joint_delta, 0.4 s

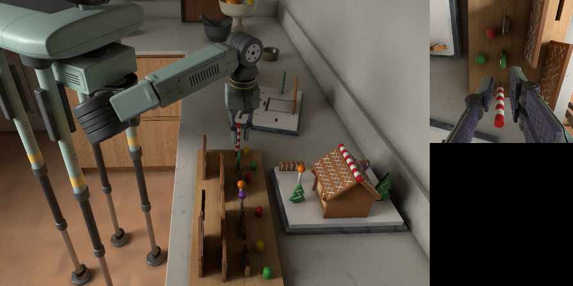R joints 54 115 -66 109 -58 102 117, 623 60 141, 1 1 -100, -81 -59 -1, 21. Torso joints 618. Base. Camera 977 -648 682, -43 69 -59, 85 53 0

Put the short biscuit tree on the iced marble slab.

R505471480527472488544500 B500500500
